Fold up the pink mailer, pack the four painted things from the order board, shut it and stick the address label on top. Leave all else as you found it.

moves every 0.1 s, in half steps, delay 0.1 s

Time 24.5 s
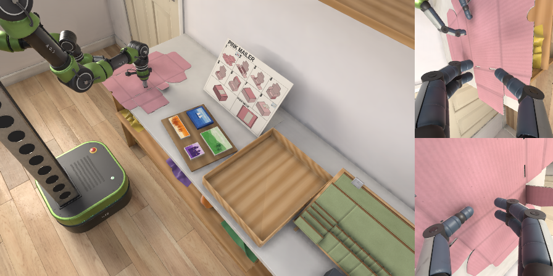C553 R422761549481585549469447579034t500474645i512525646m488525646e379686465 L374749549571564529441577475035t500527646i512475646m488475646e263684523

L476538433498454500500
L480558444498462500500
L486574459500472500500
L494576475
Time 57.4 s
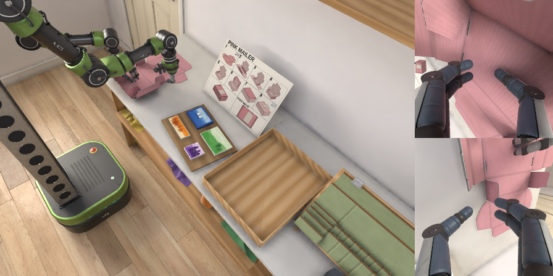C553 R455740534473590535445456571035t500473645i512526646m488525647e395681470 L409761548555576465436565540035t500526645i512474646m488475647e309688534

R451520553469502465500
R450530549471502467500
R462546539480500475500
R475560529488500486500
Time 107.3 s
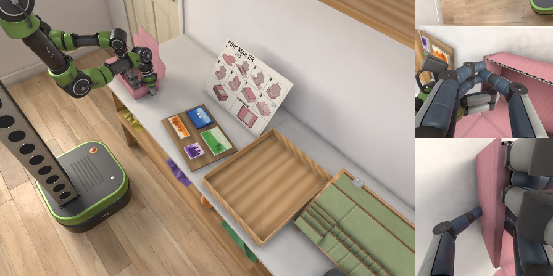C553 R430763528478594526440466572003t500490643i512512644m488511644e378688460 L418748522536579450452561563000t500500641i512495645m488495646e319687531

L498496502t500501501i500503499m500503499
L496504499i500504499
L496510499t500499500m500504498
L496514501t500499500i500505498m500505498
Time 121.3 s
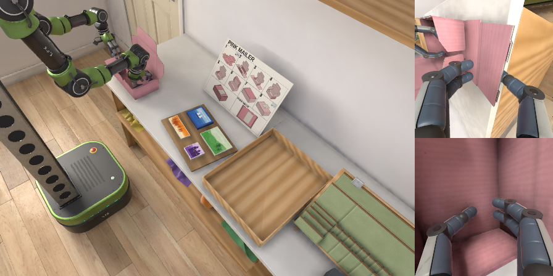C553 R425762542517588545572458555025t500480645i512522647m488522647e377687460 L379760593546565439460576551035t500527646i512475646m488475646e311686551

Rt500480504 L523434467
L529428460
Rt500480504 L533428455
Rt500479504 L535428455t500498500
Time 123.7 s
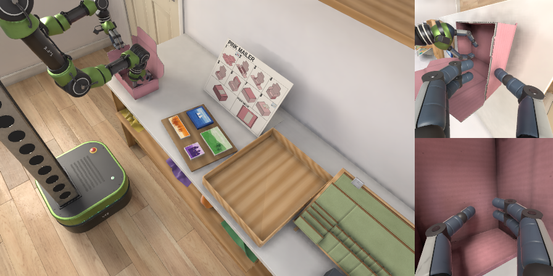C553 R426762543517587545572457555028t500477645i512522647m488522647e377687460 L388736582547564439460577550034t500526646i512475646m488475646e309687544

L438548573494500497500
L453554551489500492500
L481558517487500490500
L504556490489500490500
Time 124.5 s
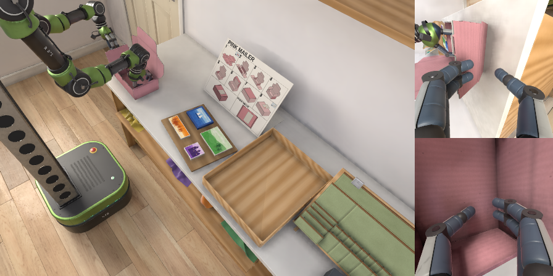C553 R426762543517587545572457555028t500477646i512522647m488522647e377687460 L380750592550556434465583544035t500527646i512475646m488475646e310686551

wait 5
L502500500
hold
hold
hold
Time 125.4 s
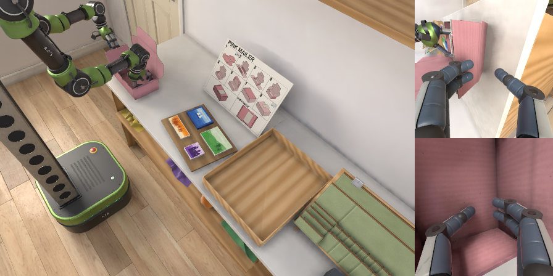C553 R426762543517587545572457555028t500477646i512522647m488522647e377687460 L380750592550556434465583544035t500527646i512475646m488475646e310686551

L510504485500498500500
L525504470
L540490452504498503500
Rt500476502 L550474441505498505500
L556468430507500507500
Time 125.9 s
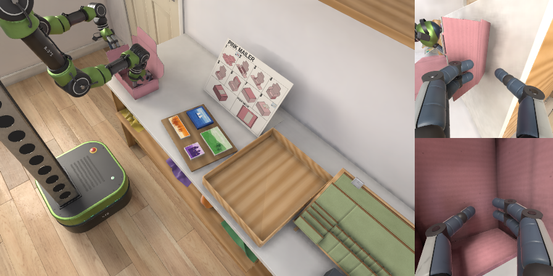C553 R426762543517587545572457555028t500477646i512522647m488522647e377687460 L384750589551556435465583544035t500527646i512475646m488475646e310686549

L558472424509500507500
Rt500477503 L561484420513500510500
L559496422516500513500i500499501
L544508440524500518500
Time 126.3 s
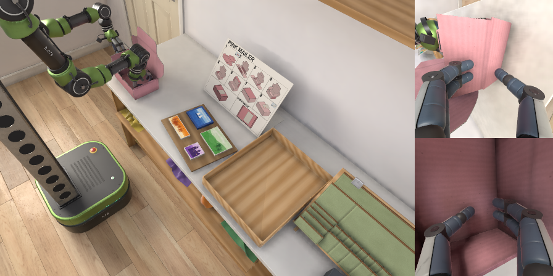C553 R426762543517587546572457555028t500476645i512522647m488522647e377687460 L393746577548562438460578548035t500527646i512475646m488475646e310687543

L526516462529500523500
L514524478534500528500i500497501
L508530487536500530500
L508538489536500530500i500497501
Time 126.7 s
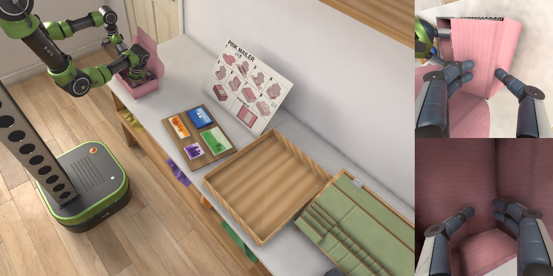C553 R426762543517587546571457555028t500476645i512522647m488522647e377687460 L398748570540576449452565559034t500527646i512476646m488475646e312687540

Rt500478504 L508548489534500528500t500499500i500498501
L505554491533500523500
L503556492527500520500i500500499
L503542496518502515500
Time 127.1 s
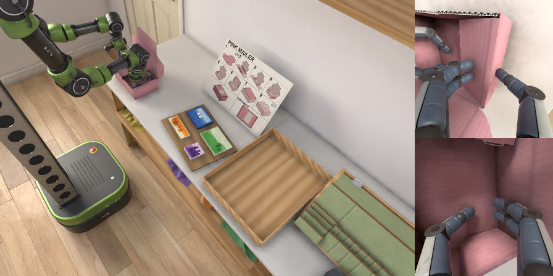C553 R426762543517587546571457555028t500477645i512522647m488522647e377687460 L399755569526590465443544570037t500528646i512473647m488474646e316687539

Lt500498500
Li500502500
Lt500496499i500502500m500502500
Lt500492498i500505499m500505499
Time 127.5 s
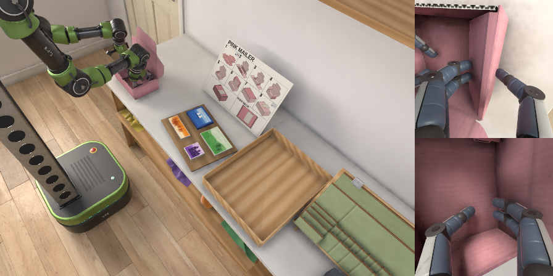C553 R426762543517587546572457555028t500477645i512522647m488522647e377687460 L399759568520594473441534573037t500527646i512473646m488473646e319686538

Lt500489497i500507498m500508498
L498504498t500491497
Lt500492498i500504499m500505499
Lt500494499i500502500m500503500
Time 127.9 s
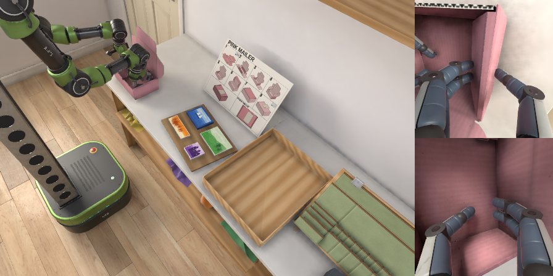C553 R426762543517587545572457555028t500477645i512522647m488522647e377687460 L399760569520594473441534573031t500525645i512476646m488476646e319686538

Lt500496500i500501501m500501500
L498502500500500500500t500490497i500505499m500506498
L495502503502500502500t500480493i500513496m500514496
L493504507503500505500t500472488i500520493m500520493
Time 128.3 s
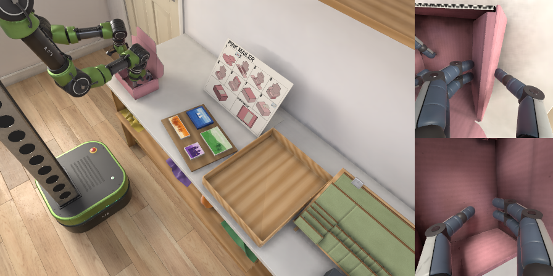C553 R426762543517587545572457555028t500477645i512522647m488522647e377687460 L399760569520594473441534573031t500525645i512477646m488477646e319686538

L493502509505500505500
L495498509505500505500t500475488i500514495m500515494
L497496508505500505500i500514496m500515495
Lt500477490i500515495
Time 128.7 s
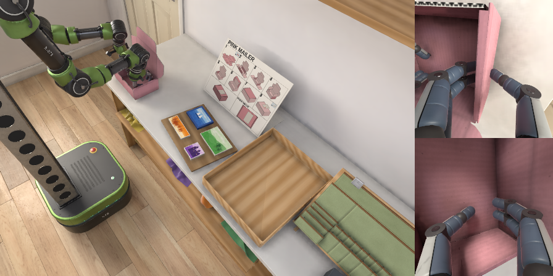C553 R426762543517587545572457555028t500477646i512522647m488522647e377687460 L398761570518595476440530574014t500517643i512485644m488485644e319686538

L497498506502498500500i500516494m500517494
L497498504498498498500i500518493m500518493
L499500504495500495500
L499500504495500495500
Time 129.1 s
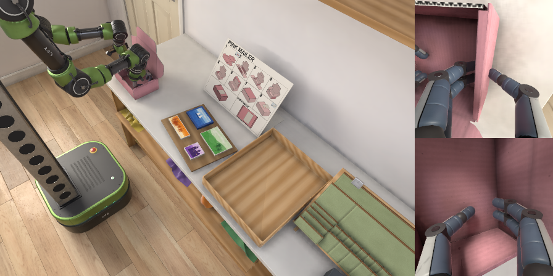C553 R426762543517587546572457555028t500477646i512522647m488522647e377687460 L398760570517596477440529574014t500515643i512484645m488484645e319686538

Rt500478504
L499498504498500498500
hold
Rt500478503
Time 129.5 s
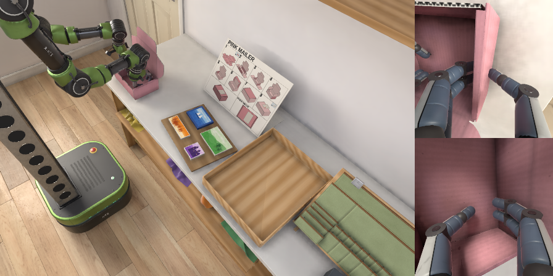C553 R426762543517587546572457555028t500477646i512522647m488522647e377687460 L398760570519595474440532574013t500514643i512485645m488484645e318686539

hold
hold
hold
hold
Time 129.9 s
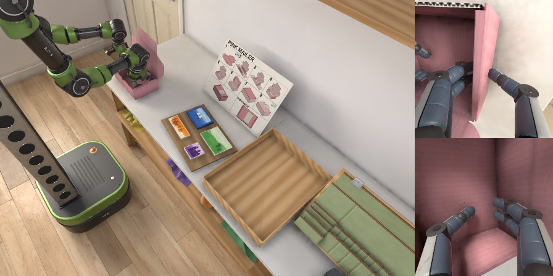C553 R426762543517587546572457555028t500477646i512522647m488522647e377687460 L398760570519595474440532574012t500514643i512485645m488485645e318686539

hold
L499500504493500495500
L497502504487500490500
Rt500478502 L497502504482500487500
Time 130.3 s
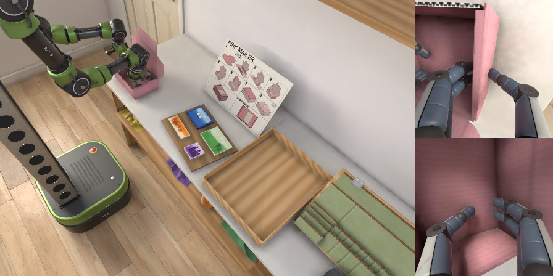C553 R426762543517587545572457555028t500477646i512522647m488522647e377687460 L398760570519594474441533573012t500514643i512485645m488485645e318686539

L497504504482500485500t500479490i500518493m500519492
L499504504482500485500
L500504502484500485500
L500506502
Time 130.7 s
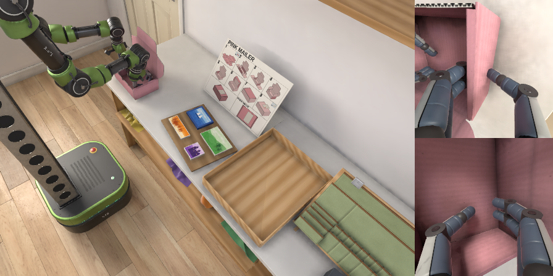C553 R426762543517587545572457555028t500477645i512522647m488522647e377687460 L397761571526590465444544570009t500512642i512486645m488486644e316687540

hold
L502506498500500500500t500482492i500516493m500517492
L504508499503500505500
L504508499507500507500
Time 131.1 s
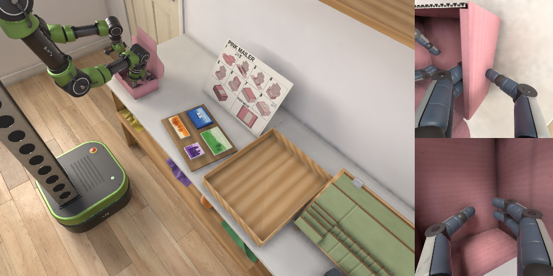C553 R426762543517587545571457555028t500477645i512522647m488522647e377687460 L397761571530587461445549568005t500510641i512489644m488488644e315687540

L505508497509500507500
Rt500478503
hold
hold
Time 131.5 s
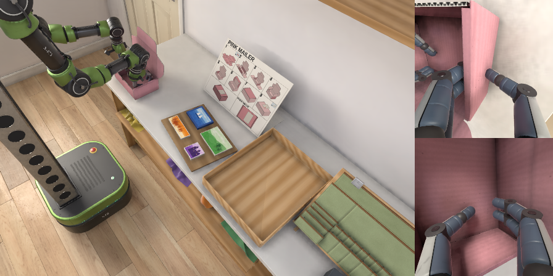C553 R426762543517587546571457555028t500477645i512522647m488522647e377687460 L397761571527590465444544570004t500510641i512489644m488488644e316687540

hold
L505508497509500507500t500492497i500509496m500509496
L507506495520500517500t500499500i500501500m500501500
L507504495527500522500t500501500i500499500m500499500
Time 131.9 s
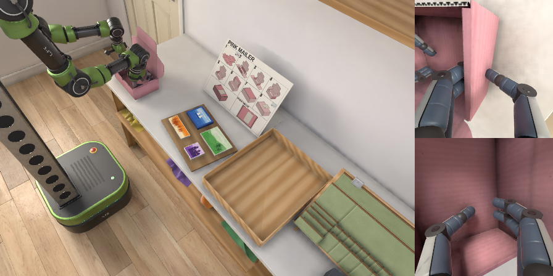C553 R426762543517587546571457555028t500477645i512522647m488522647e377687460 L397761571525591466443542571004t500510641i512488644m488488644e316687540

L507502493529500523500t500503500i500497500m500497500
L505500495520500515500t500504500i500496500m500496500
Li500496500m500496500
L500500498t500502500
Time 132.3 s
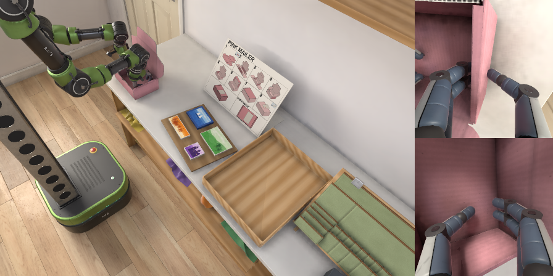C553 R426762543517587545572457555028t500477645i512522647m488522647e377687460 L398762571514597480439525575011t500514642i512486644m488486644e320686538

hold
Rt500478504 Lt500501500
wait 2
Lt500499500
L498502502
Lt500501501i500497501m500498501
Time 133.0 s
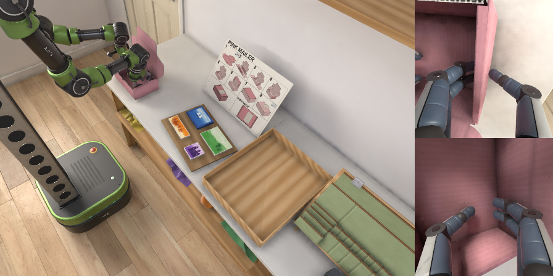C553 R426762543517587546572457555028t500477646i512522647m488522647e377687460 L398762570513597481439523576016t500516642i512483644m488483644e321686538

hold
Lt500504502i500496501m500497501
Lt500505502i500497501m500496501
Rt500478503 Lt500506502i500497501
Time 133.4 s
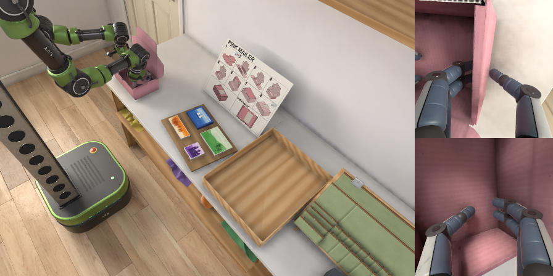C553 R426762543517587545572457555028t500477646i512522647m488522647e377687460 L398762571513597481439523576019t500517643i512481645m488481645e321686538

Lm500497501
L500496500t500503501i500498501
L500490500
L500472500
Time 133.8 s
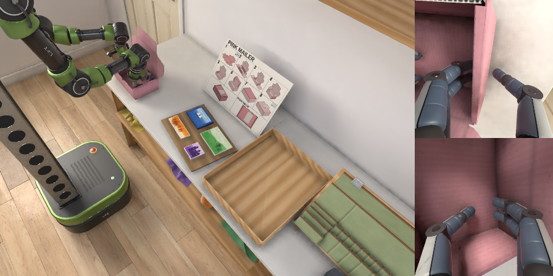C553 R426762543517587545572457555028t500477646i512522647m488522647e377687460 L398761571513597481439523576028t500523645i512478646m488478646e321686538

L500450498498500498500
L500430498
L500418500
L500428502
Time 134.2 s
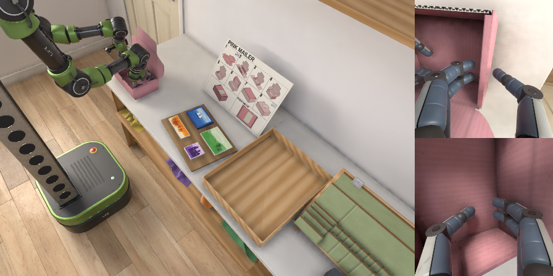C553 R426762543517587545572457555028t500477646i512522647m488522647e377687460 L398753571514597481439524576029t500523645i512477647m488478646e319686538

L500454502
Rt500479502
hold
L500498500
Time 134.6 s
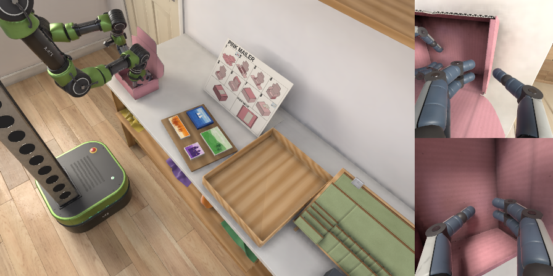C553 R426762543517587545572457555028t500477645i512522647m488522647e377687460 L398746571514597481439524576029t500523645i512477647m488478646e319686538

hold
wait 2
R493500495t500498502i500495500m500495500 L499496496502502502500t500496501i500505500m500504501
R493480495t500502501 L499494492505502505500
R495452493t500503501i500495500m500495500 Lt500496500i500506500m500505500
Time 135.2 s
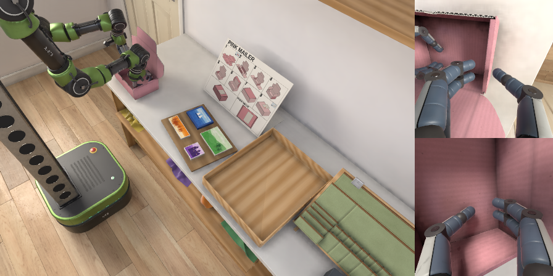C553 R426762543517587545572457555027t500477645i512521647m488521647e377687460 L398745571514597481439524576028t500523645i512478647m488478646e319686538

R501422492t500506500i500495500m500495500 L499494494504502503500t500494500i500506500m500506500
R506402485498494498500t500506500i500495500m500495500 Lt500494500i500506500m500506500
R509400479498486498500t500506500i500495500m500495500 L498498498t500495500i500506500m500506500
R511424480497474495500t500506500i500495500m500495500 Lt500494500i500506500m500506500
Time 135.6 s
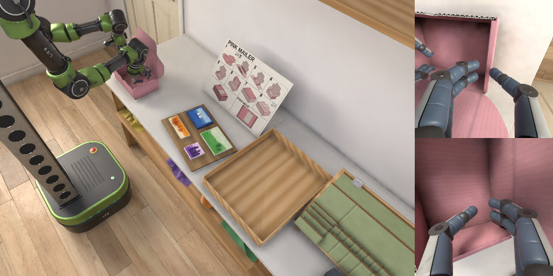C553 R426752541517588545571458556016t500482646i512515647m488515647e376688458 L398745570512598483440521577015t500516646i512485647m488484647e319686537

R509456481495466491500t500506500i500495500m500495500 Lt500494500i500506500m500506500
R507484483496460489500t500506500i500495500m500494500 Lt500494500i500506500m500506500
R502498484496458487500t500506500i500495500m500494500 Lt500494500i500506500m500506500
R500502484496456487500t500506500i500495500m500495500 Lt500496498i500503498m500504498
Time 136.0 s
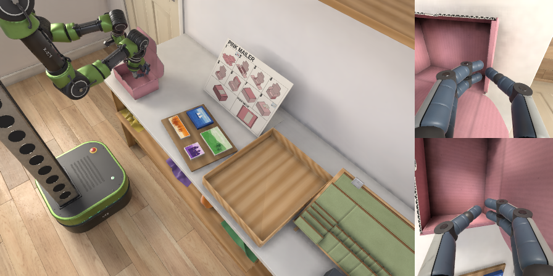C553 R427742538512588546559456568004t500489646i512509647m488509647e376688458 L398745570511598483440521577001t500510646i512492647m488491647e319686537

R500504486496456489500t500508497i500494498m500494498 Lt500487494i500510495m500511495
R502504486496456489500t500517491i500486494m500487494 Lt500479488i500517491m500517491
R502502486494456489500t500521487i500483491m500483491 Lt500474484i500521489m500521489
R502502486491456491500t500525483i500479488m500479488
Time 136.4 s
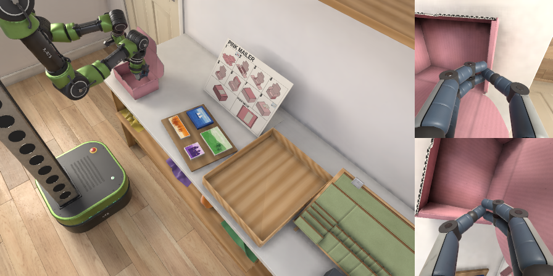C553 R428743536506588547537455581000t500496644i512504646m488504646e376688457 L398745570512598483440521577000t500503643i512497645m488497645e319686537

R502500488489456490500
R502500488489456492500t500522485 Lt500480486
R500500488487456492500t500520487
R500500486487456494500i500483490
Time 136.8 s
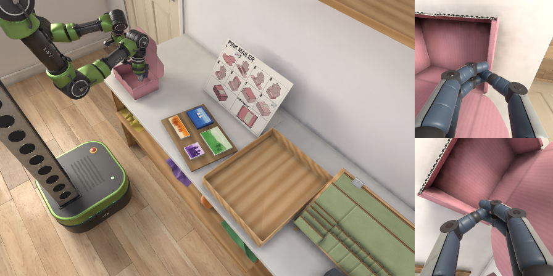C553 R428743534499590543512458590000t500501641i512500644m488500644e376688458 L398745570511598483440521577000t500500642i512499644m488499644e319686537

R502500488485456496500
R504500488485458496500
R504500490485458496500
R502502488487458494500 Lt500481487
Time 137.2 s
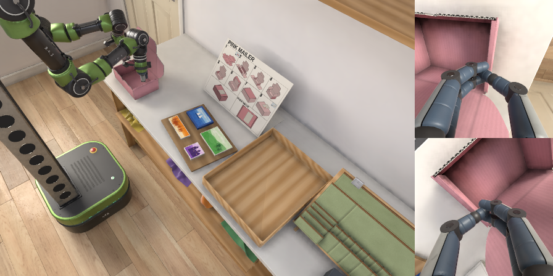C553 R428743532492594534488465593000t500501641i512500644m488500644e377687460 L398745570511598483440521577000t500499642i512499644m488499644e319686537

R500500486489458494500
R500500486491456493500
R500500486491456493500
R502502486491456493500
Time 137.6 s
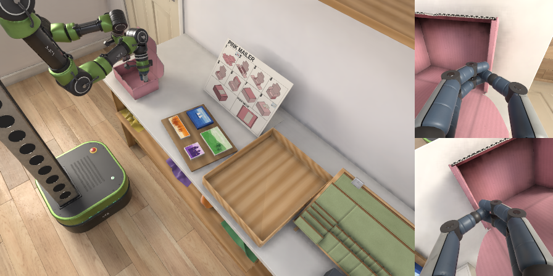C553 R429743530488596525464472589000t500501641i512500644m488500644e378687461 L398745570511598483440521577000t500499642i512499644m488499644e319686537

R502502488491458493500
R501500492495470495500
hold
hold
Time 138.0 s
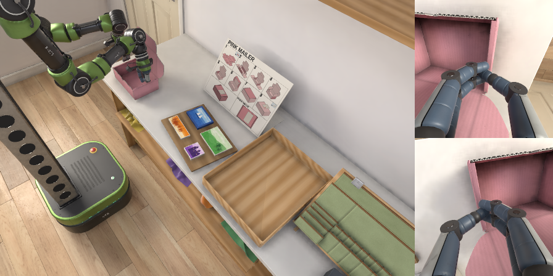C553 R429744528486598517443478579000t500501641i512500644m488500644e377687461 L398745570511598483440521577000t500499642i512499644m488499644e319686537

R498500498
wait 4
L498498498
hold
hold
R498506502 L496506497
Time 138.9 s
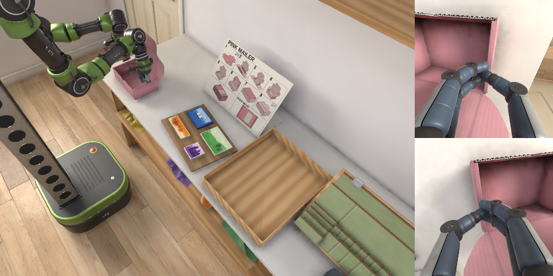C553 R429744528486598517441478578000t500501641i512500644m488500644e376687461 L398745570511598483440521577000t500499642i512499644m488499644e319686537

R495514505498498498500 L494514497
R495520505 L494520497
R497520504 L496520497
R498520500500500500500 L496520499
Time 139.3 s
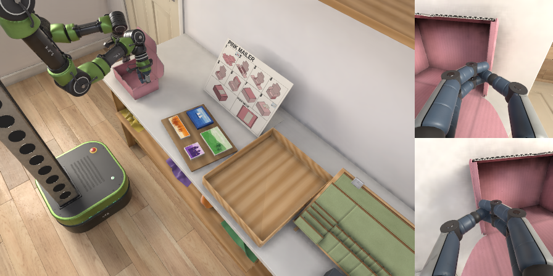C553 R429746529487598516440479578000t500501641i512500644m488500644e376687461 L398747570512598483440521577000t500499642i512499644m488499644e319686537

R500520498 L496520499
R501520496 L496520501t500482488i500516491m500516491
R503524494t500518489i500484492m500484492 L493526503t500485491i500513493m500513493
R503528492t500516491i500486493m500486493 L493530505
